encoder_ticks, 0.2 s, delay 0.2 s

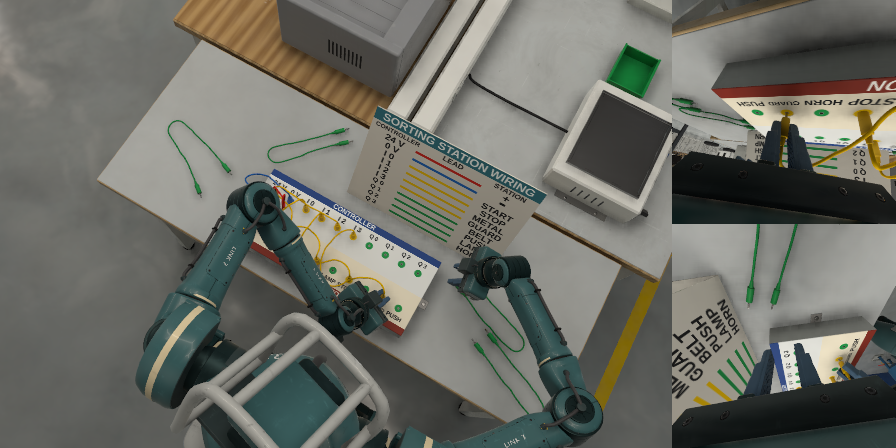R joints 81 44 -102 86 104 -59 -59, 496 -169 117, -3 37 -93, -100 -8 0, 29. L joints 80 9 -124 116 19 -71 108, 371 -40 81, 59 -28 -76, 43 90 0, 11. Torso joints 472. Base. Camera 100 -52 1511, 25 13 -96, 48 -88 1
2970,2547,888,3030,3233,1382,1376,29,2955,2152,632,3369,2267,1239,3282,11,472,0,0,2048

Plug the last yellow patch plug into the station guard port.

2970,2547,888,3029,3233,1382,1376,29,2948,2150,629,3362,2261,1242,3283,0,472,0,0,2048
